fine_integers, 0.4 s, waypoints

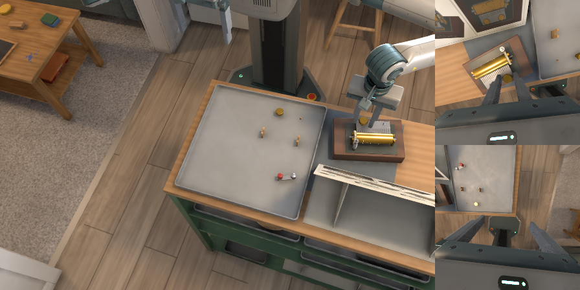R 442 11 1185, 0 0 -100, 0 -100 0, 128. L 406 477 941, 0 0 -100, 0 -100 0, 34. Camera 1069 470 1955, -37 -31 -87, -43 89 -14
44195,1136,118541,31395,-3,-36,12800,40586,47695,94066,31392,7,-17,3415

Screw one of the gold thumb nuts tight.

44189,1129,118544,31404,-4,-35,12800,40604,47758,94074,31391,-13,-17,2815
